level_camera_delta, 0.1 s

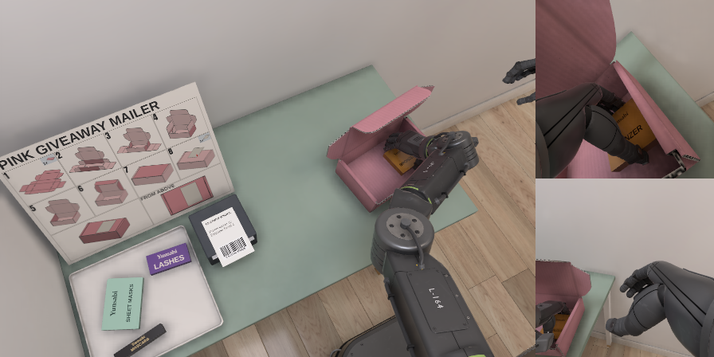R 531 737 545, -60 79 -13, -32 -8 94, 43, tips 13 11 105, 18 66 106, 3 67 106, -10 67 102, -23 68 92. L 347 940 494, 0 100 0, 57 0 -83, 66, tips 13 1 105, 17 -79 107, 3 -76 106, -10 -76 102, -24 -78 91. Base. Camera 1738, 0 91 41, 100 0 0

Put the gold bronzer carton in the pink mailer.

R500500500500500500501t500500500m500500500r500500500l500500500 L499502500500500500485t498481501i501504501m500510499r501506500 B500500500
